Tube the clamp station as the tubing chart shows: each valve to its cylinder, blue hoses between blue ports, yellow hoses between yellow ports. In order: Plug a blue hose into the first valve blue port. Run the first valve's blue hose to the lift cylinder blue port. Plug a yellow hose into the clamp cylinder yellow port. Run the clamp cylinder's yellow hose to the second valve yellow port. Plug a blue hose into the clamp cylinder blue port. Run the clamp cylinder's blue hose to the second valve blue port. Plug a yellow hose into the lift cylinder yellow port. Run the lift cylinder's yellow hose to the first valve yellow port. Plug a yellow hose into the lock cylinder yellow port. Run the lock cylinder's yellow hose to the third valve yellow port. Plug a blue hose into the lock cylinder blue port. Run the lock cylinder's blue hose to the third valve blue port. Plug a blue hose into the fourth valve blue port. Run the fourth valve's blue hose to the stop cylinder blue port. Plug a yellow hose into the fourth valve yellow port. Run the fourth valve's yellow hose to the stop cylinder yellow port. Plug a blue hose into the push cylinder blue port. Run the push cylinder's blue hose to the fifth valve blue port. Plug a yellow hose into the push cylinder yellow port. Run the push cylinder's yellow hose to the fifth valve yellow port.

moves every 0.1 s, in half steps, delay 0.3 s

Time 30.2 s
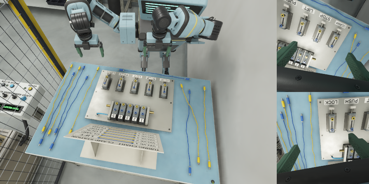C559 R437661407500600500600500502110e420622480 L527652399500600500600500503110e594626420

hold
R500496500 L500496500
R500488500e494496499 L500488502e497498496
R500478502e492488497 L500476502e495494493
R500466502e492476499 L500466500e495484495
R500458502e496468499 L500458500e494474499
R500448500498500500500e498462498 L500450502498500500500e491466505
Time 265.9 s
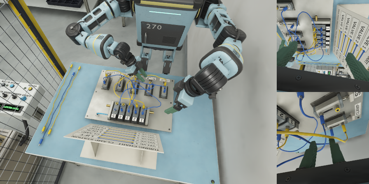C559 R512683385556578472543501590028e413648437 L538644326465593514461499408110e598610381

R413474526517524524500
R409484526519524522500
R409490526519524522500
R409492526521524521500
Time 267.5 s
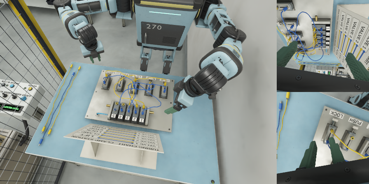C559 R437672408494599515593500538028e398626462 L538644326465593514461499408110e598610380

R410536534527524509500
R410538534527524507500
R414544537527524505500
R420550539527524505500
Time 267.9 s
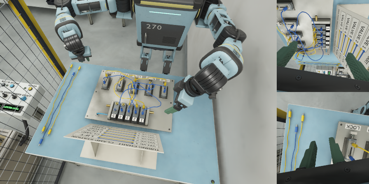C559 R418679415493593536598499520028e397628468 L538644326465593514461499408110e598610380

R431560539529524502500
R443572540528522500500
R457580540524520501500e507522477
R469582538520518501500
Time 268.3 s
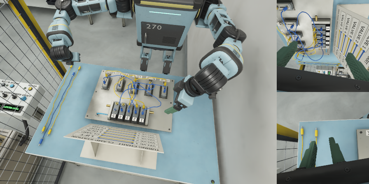C559 R400689423499583556600500501028e397630469 L538644326465593514461499408110e598610380

R482564531512512500500
R491546521506506499500
R497524510502502500500
hold
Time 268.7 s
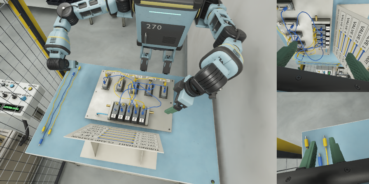C559 R391706432509572569599500486028e398636464 L538644326465593514461499408110e598610380

hold
hold
R503514506
R504532514
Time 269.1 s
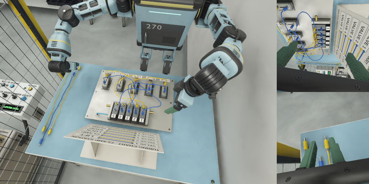C559 R391711434511571570599500485028e399638463 L538644326465593514461499408110e598610380

R506548517
R506556517
R504552514
R501540506
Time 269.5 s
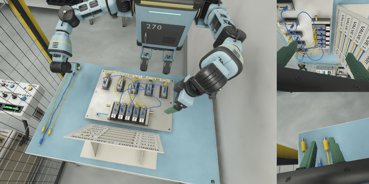C559 R391715436511571570599500485028e399639464 L538644326465593514461499408110e598610380

R502524502
R500512500
R500506500
hold
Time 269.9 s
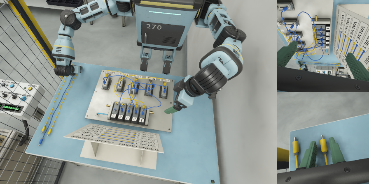C559 R392725438511571570599500485028e400643462 L538644326465593514461499408110e598610380

hold
hold
R500504500500500502472
hold
hold
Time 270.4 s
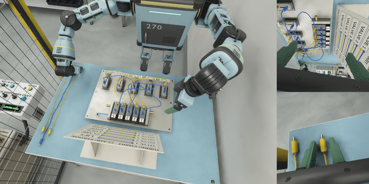C559 R392725438511570570599500485028e401644462 L538644326465593514461499408110e598610380

R494504501498500502500
hold
hold
hold
